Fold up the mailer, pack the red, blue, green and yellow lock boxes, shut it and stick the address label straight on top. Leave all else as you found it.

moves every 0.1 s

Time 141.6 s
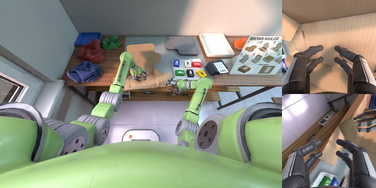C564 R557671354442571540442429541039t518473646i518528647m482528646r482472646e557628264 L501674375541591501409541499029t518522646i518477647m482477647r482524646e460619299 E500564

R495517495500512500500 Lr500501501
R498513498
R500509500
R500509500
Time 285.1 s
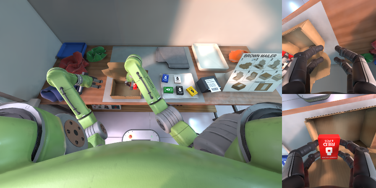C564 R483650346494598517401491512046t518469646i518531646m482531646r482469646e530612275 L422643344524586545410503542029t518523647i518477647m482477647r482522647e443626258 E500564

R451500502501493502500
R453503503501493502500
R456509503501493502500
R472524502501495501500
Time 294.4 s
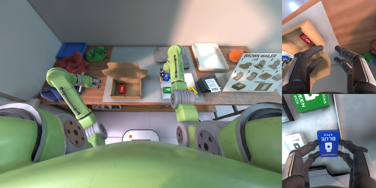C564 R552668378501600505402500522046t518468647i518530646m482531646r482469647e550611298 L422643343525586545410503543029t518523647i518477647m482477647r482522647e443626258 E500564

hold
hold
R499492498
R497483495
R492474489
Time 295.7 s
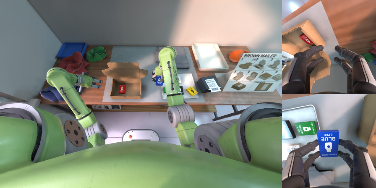C564 R533652358501599510401500511046t518468647i518530646m482531646r482469647e544611276 L422643344525586545410504543029t518523647i518477647m482477647r482522647e443626258 E500564

R467494473501495500500
R464496478501496500500
R461498483501496500500
R459499490
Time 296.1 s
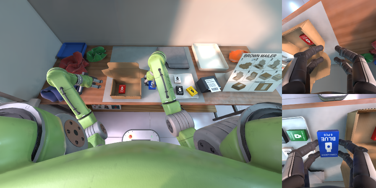C564 R517650347501599514400500503046t518468647i518530646m482531646r482469647e541611270 L422643344525586545410503543029t518523647i518477647m482477647r482522647e443626259 E500564

R459500495
R458500499500499501500
R458500501
R459500502500499501500
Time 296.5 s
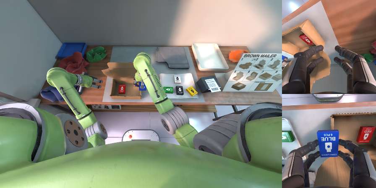C564 R499650347501599514400500502046t518468647i518530646m482531646r482469647e535609273 L422643344524586545410503543029t518523647i518477647m482477647r482522647e443626258 E500564

R459501502
R461507502501499501500
R467514501
R480526501
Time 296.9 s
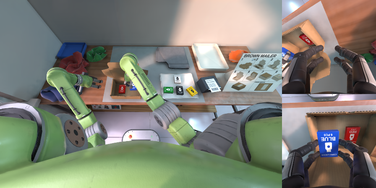C564 R483653348501599514400501501046t518468647i518530646m482531646r482469647e527608278 L422643344524586545410503543029t518523647i518477647m482477647r482522647e444626258 E500564

R493536501
R501536500
R503530500
R502523500
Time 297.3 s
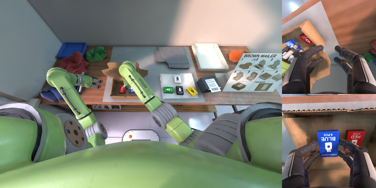C564 R481667348500599514400500501046t518468647i518530646m482531646r482469647e527613278 L423643344525586545410503543029t518523647i518477647m482477647r482522647e444626258 E500564

R501517500
R501509499
Re499514501
Re499513502
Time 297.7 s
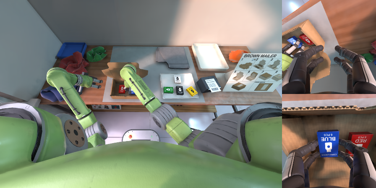C564 R481672348500599514400500501046t518468647i518530646m482531646r482469647e527615278 L422643344525586545410504543029t518523647i518477647m482477647r482522647e444626258 E500564

Re498511502
Re498509502
Re498509502
hold
R500500499
R499502499t500509498i500487497m500488497r500513497
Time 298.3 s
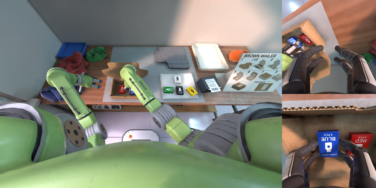C564 R481672348500599514400500501046t518468647i518530646m482531646r482469647e527616278 L422643344525586545410504543029t518523647i518477647m482477647r482522647e444626258 E500564

Rt500503499i500495499m500496499r500504499
Rt500499500i500501500m500501500r500499500
Rt500499500i500501500m500501500r500499500
Rt500498500i500502500m500502500r500498500
Rt500498500i500502500m500502500r500498500
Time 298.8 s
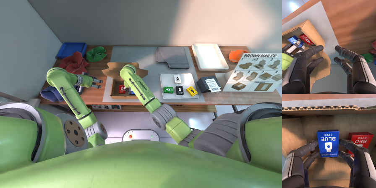C564 R480673348500599514400500501050t518466647i518532646m482533647r482467647e527616278 L422643344525586545410504543029t518523647i518477647m482477647r482522647e444626258 E500564

Rt500497500i500503500m500503500r500497500
Ri500502500m500502500r500498500
Rt500499500i500502500m500502500
Ri500502500
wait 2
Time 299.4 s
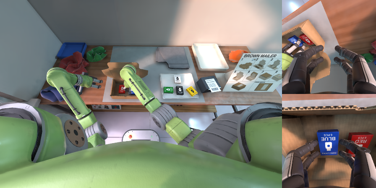C564 R480673348500599514400500501056t518463647i518536646m482535646r482464647e527616278 L422643344525586545410504543029t518523647i518477647m482477647r482522647e444626258 E500564

R500490499
R500480498
R500466496
R502458495
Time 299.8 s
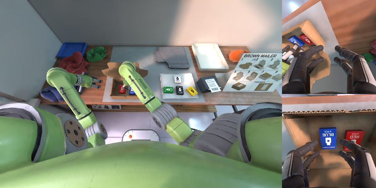C564 R480662347499599515400499501057t518463647i518536646m482536646r482464647e527613277 L422643344525586545410504543029t518523647i518477647m482477647r482522647e444626258 E500564

R511461495500506500500
R521472495499512499500m500501500r500499500
R528485495499516499500
R531494496500517499500i500501500
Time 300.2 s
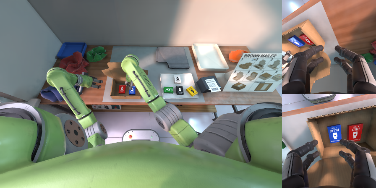C564 R489653346502599514402500518057t518463647i518536646m482536646r482464647e530608276 L422643344525586545410504543029t518523647i518477647m482477647r482522647e444626258 E500564

R533499496500518500500
R533499496500518500500
R532499495500518499500
R532498495500518499500t500499500i500501500m500501500r500499500
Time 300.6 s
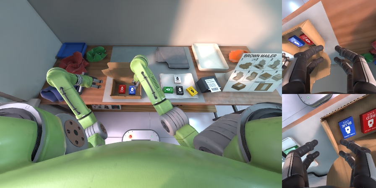C564 R502652345506599514410500543057t518463647i518536646m482536646r482464647e535608271 L422643344525586545410504543029t518523647i518477647m482477647r482522647e443626258 E500564

R532498496500518499500
R532499496500518499500i500501500
R532500496500518499500m500501500r500499500
R531499496500518499500
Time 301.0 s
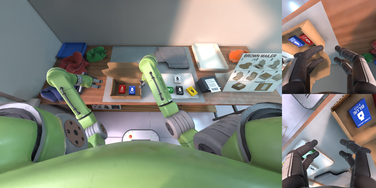C564 R515652344510599512424500565059t518463647i518537646m482537646r482463647e540607268 L422643344525586545410504543029t518523647i518477647m482477647r482522647e443626258 E500564

R530499498500518499500
R529501499500518499500t500499500i500501500m500501500r500499500
R528503500500518500500
R528504501501518500500i500502500m500501500r500499500
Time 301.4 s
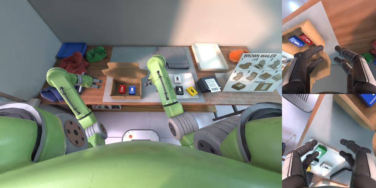C564 R527653344513599509443500583060t518462647i518538646m482538646r482462647e543606266 L422643344525586545410503543029t518523647i518477647m482477647r482522647e443626258 E500564

R527504502501518499500t500499500i500501500m500501500
R526506503500517499500i500501500m500501500r500499500
R525506504500517499500m500501500
R525506504501518499500t500499500i500501500m500501500r500499500
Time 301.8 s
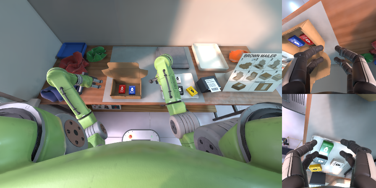C564 R538655346516599505467500594061t518461647i518538646m482538646r482462647e545606267 L422643344525586545410503543029t518523647i518477647m482477647r482522647e443626258 E500564

R525505504501518499500r500499500
R525506504501518500500t500499500i500501500m500501500
R525506504501518500500m500501500r500499500
R525508503500517499500
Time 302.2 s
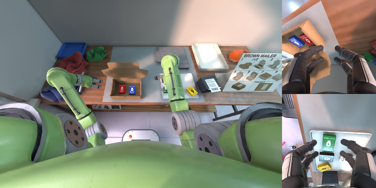C564 R549658348517599501492500600063t518460647i518539646m482539646r482461646e546606270 L422643344525586545410503543029t518523647i518477647m482477647r482522647e443626258 E500564

R520515503500513499500
R515521502501509500500
R510521501
R506517500
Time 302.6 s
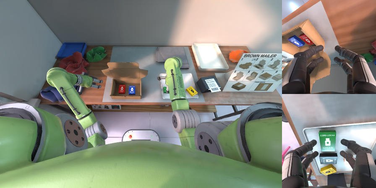C564 R554665349517599499504500600063t518460647i518539646m482539646r482461646e548608271 L422643344525586545410503543029t518523647i518477647m482477647r482522647e443626258 E500564

R502510499
Re499521502
hold
hold
R500506497500501500500t500501500
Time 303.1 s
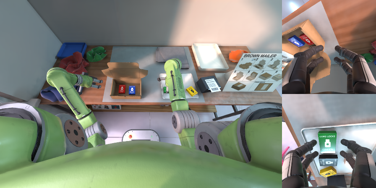C564 R555668349517599500503499600063t518460647i518539646m482539646r482461646e548610271 L422643344525586545410503543029t518523647i518477647m482477647r482522647e443626258 E500564

R500513496i500499500m500499500r500501500
R501514497t500504500i500494500m500494500r500506500
R501510499t500502500i500498500m500498500r500502500
R501507499t500504500i500495500m500495500r500505500
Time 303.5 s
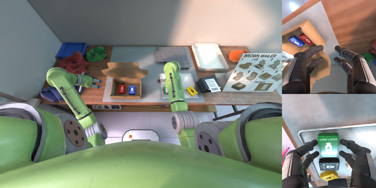C564 R555673348517599500504500600057t518463647i518536646m482536646r482464647e548611271 L422643344525586545410503543029t518523647i518477647m482477647r482522647e443626258 E500564

R501505499t501500500i500501500m500501500r500499500
Rt500499500
Rt500499500
Rt500503500i500498500m500497500r500503500
Rt500505500i500495500m500495500r500505500
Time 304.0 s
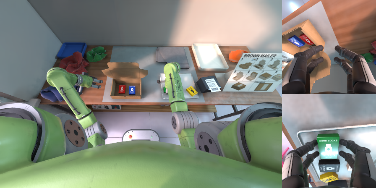C564 R555674348517599500504499600056t519464647i518536646m482536646r482464647e548612271 L422643344525586545410503543029t518523647i518477647m482477647r482522647e443626259 E500564

hold
Rt500505500m500495500r500505500
Rt500505500i500500501m500500501r500501500
Rt500504499i500495499m500494499r500506499
R500501499t500508498i500488498m500487497r500512497
R500499499t500511497i500481496m500481495r500518496
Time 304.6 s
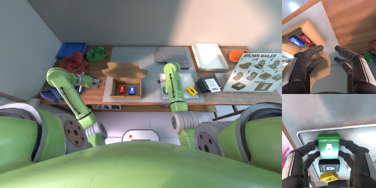C564 R555674348517599500504499600048t519468646i518532646m482532647r482468646e548612271 L422643344525586545410503543029t518523647i518477647m482477647r482522647e443626259 E500564

R499492498500498500500i500482496
R498481498500496500500i500484496
R495467498500492500500m500484496
R492458498500489500500
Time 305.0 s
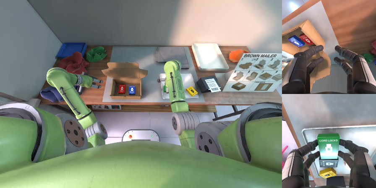C564 R554667347517599501498499600046t519468646i518531646m482531646r482469646e548609269 L422643344525586545410503543029t518523647i518477647m482477647r482522647e443626258 E500564

R488463497500486500500
R484473497500483500500
R482485497500482500500
R481492497500482500500
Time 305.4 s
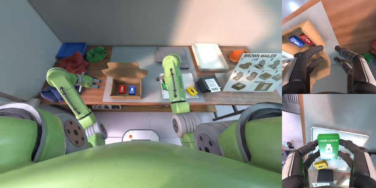C564 R548655347516598506475499597046t519468646i518531646m482531646r482469646e547606267 L422643344525586545410503543029t518523647i518477647m482477647r482522647e443626259 E500564

R481496497500482500500
R481496497500482501500
R481495497500482501500
R481495497500482501500
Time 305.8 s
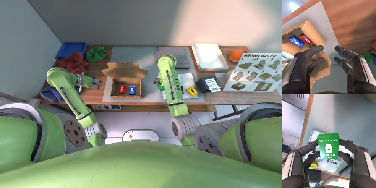C564 R540653346514599510451498587046t519468646i518531646m482531646r482469646e546606265 L422643344525586545410503543029t518523647i518477647m482477647r482522647e443626258 E500564

R481496497500482500500
R481496497500482500500
R481496497500482501500
R481496497500482501500
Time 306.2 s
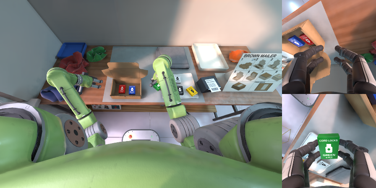C564 R531652345511599513429498571046t519469646i518531646m482531646r482469646e545607264 L422643344525586545410503543029t518523647i518477647m482477647r482522647e443626258 E500564

R482496497500482501500
R480495498501482501500
R475496498501482501500
R469497498500482500500
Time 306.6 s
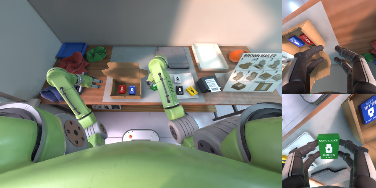C564 R522650344506598516413497550046t519469646i518531646m482531646r482469646e543608263 L422643344525586545410503543029t518523647i518477647m482477647r482522647e443626259 E500564

R461498500500483500500
R455499501500485501500
R452499502500488501500
R451499502501489501500
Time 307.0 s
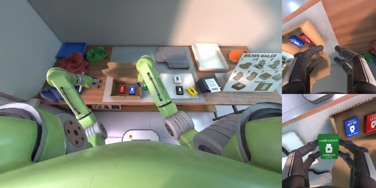C564 R504650345503599517405498530046t519468646i518531646m482531646r482469646e538607268 L422643344524586545410503543029t518523647i518477647m482477647r482522647e443626258 E500564

R452500502501490501500
R452500502500491501500
R452500503500491501500
R451500503501490501500
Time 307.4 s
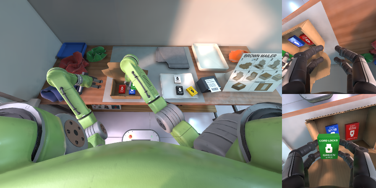C564 R483650346500599517401498516046t519468646i518531646m482531646r482469646e529605275 L422643344524586545410503542029t518523647i518477647m482477647r482522647e443626258 E500564

R451500503501490501500
R453502502501491501500
R462514502501493501500
R474528503500495502500
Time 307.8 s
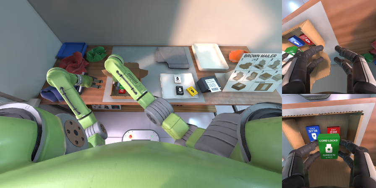C564 R464653347498598517400498503046t519469646i518531646m482531646r482469646e518603281 L423643344524586545410503542029t518523647i518477647m482477647r482522647e444626258 E500564

R488534502500497502500
R497532501
R501527500
R502520500
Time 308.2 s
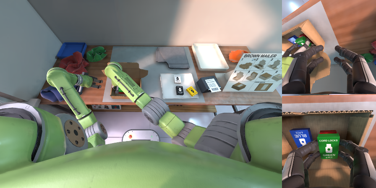C564 R460666348497599517400497500046t519469646i518531646m482531646r482469646e516607282 L423643344525586545410503543029t518523647i518477647m482477647r482522647e444626258 E500564

R502510500
R501503500501500500500
hold
hold
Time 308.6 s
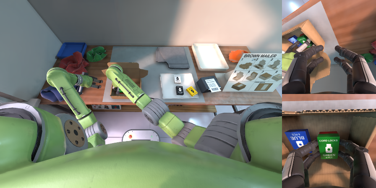C564 R460669348497598518400496500046t519469646i518531646m482531646r482469646e516609282 L423643344525586545410504543029t518523647i518477647m482477647r482522647e444626258 E500564

R502499499t500508498i500488497m500488497r500512497
Rt500503499i500496499m500496499r500504499
Rt500499500i500501500m500501500r500499500
R501498499t500499500i500501500m500501500r500499500
R501490499t500498500i500502500m500502500r500498500
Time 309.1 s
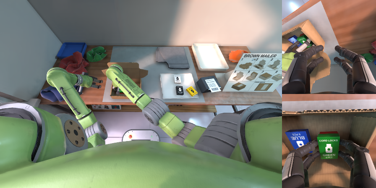C564 R460669348497598518400496500050t519467646i518532646m482533646r482467646e516609282 L423643344525586545410503543029t518523647i518477647m482477647r482522647e444626258 E500564

R502480498t500498500i500502500m500502500r500498500
R504467497t500497500i500503500m500503500r500497500
R509460496i500502500m500502500r500498500
R523467496500499499500i500502500m500502500
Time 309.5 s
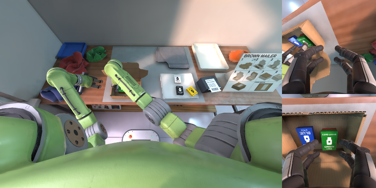C564 R462657347496598518400496500055t519464646i518535646m482535646r482465646e518605281 L423643344525586545410504543029t518523647i518477647m482477647r482522647e444626258 E500564

R539481497i500502500m500502500r500498500
R548493497499498499500t500499500
R550497497499498499500
R550499497499498499500
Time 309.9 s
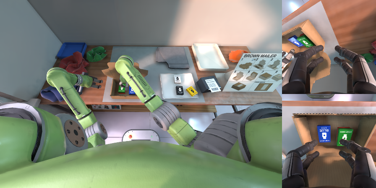C564 R477652346496598518400497498057t519463646i518536646m482536646r482463646e528606275 L423643344525586545410504543029t518523647i518477647m482477647r482522647e444626258 E500564

R550499497500498498500i500501500
R550500496500498498500
R551500496500498498500
R551500497500498499500m500501500
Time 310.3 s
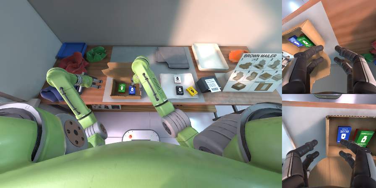C564 R500652345497598518400498494058t519463646i518537646m482537646r482463646e538608268 L422643344525586545410504543029t518523647i518477647m482477647r482522647e443626258 E500564

R551500497500498499500t500499500r500499500
R551500497499497498500
R550500497499496498500
R550500498500494499500
